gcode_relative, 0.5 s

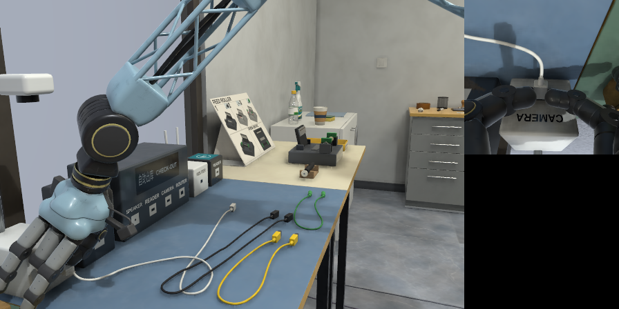R 970 69 47, 42 -12 -90, 29 96 1, 9, tips 0 -19 158, 30 97 175, 0 14 160, -30 97 175. Camera 603 678 382, 11 -97 -21, -99 -11 -1

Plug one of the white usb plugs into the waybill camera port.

G91 G1 X4.4 Y-0.7 Z0.2 A0.0 B0.0 C0.0 S0.0
M100 (middle) 0.0 -1.4 -0.7
